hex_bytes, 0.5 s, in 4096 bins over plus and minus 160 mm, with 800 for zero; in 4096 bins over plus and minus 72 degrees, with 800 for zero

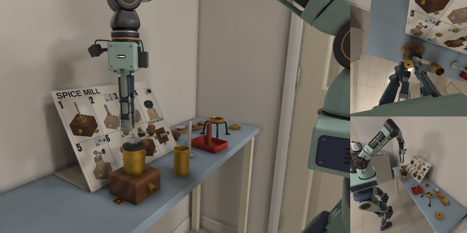R -115 148 577, -1 100 0, 2 0 100, 28. Base. Camera 357, 0 23 97, 100 -1 0

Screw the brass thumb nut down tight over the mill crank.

7B790A8417FD802745DA0800800800
